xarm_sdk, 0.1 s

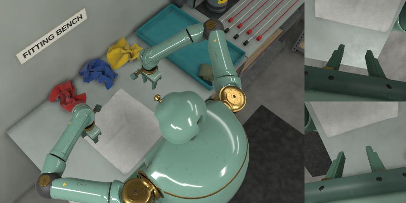R 462 -187 1009, 0 0 -100, 100 1 0, 48. L 455 194 1010, 0 1 -100, -100 -1 0, 48. Base. Camera -127 427 2330, 34 -36 -87, -73 -69 1
right.set_servo_cartesian([462.0, -187.1, 1009.3, -179.8, 0.0, 90.9])
right.set_gripper_position(369)
left.set_servo_cartesian([454.6, 193.9, 1010.3, 179.9, 0.3, -89.2])
left.set_gripper_position(368)
base.move(0.0, 0.0, 0.0)

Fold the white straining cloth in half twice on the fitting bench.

right.set_servo_cartesian([470.3, -179.9, 965.4, -180.0, -0.1, 91.5])
left.set_servo_cartesian([458.1, 178.6, 968.6, 180.1, 0.3, -88.5])
base.move(0.1, 0.1, 0.0)
